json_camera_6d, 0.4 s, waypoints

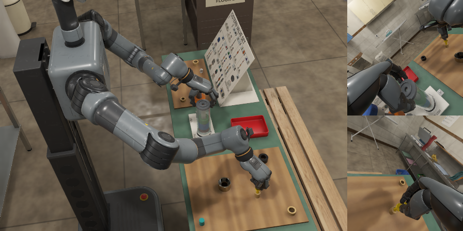R 314 249 1454, 8 71 70, 73 44 -52, 0, tips 17 37 123, 24 54 124, 6 54 125, -13 42 56. L 120 -49 1607, 10 71 70, -99 3 11, 54, tips 17 -11 123, 27 -81 125, 6 -81 124, -14 -43 56. Base. Camera 1310, -8 -71 -70
{"right": {"position": [0.314, 0.249, 1.454], "rotation": [0.680, -0.552, 0.483, 0.730, 0.441, -0.522], "gripper": 0.000, "thumb": [0.017, 0.037, 0.123], "index": [0.024, 0.054, 0.124], "middle": [0.006, 0.054, 0.125], "ring": [-0.013, 0.042, 0.056]}, "left": {"position": [0.120, -0.049, 1.607], "rotation": [-0.053, 0.708, -0.704, -0.994, 0.030, 0.105], "gripper": 0.054, "thumb": [0.017, -0.011, 0.123], "index": [0.027, -0.081, 0.125], "middle": [0.006, -0.081, 0.124], "ring": [-0.014, -0.043, 0.056]}, "base": [0.000, 0.000, 0.000]}

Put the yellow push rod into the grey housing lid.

{"right": {"position": [0.313, 0.249, 1.454], "rotation": [0.671, -0.558, 0.489, 0.738, 0.436, -0.515], "gripper": 0.000, "thumb": [0.018, 0.046, 0.120], "index": [0.024, 0.049, 0.123], "middle": [0.006, 0.050, 0.122], "ring": [-0.013, 0.042, 0.056]}, "left": {"position": [0.121, -0.049, 1.606], "rotation": [-0.053, 0.708, -0.704, -0.994, 0.030, 0.104], "gripper": 0.079, "thumb": [0.017, 0.001, 0.123], "index": [0.028, -0.094, 0.125], "middle": [0.006, -0.094, 0.124], "ring": [-0.014, -0.042, 0.062]}, "base": [0.000, 0.000, 0.000]}
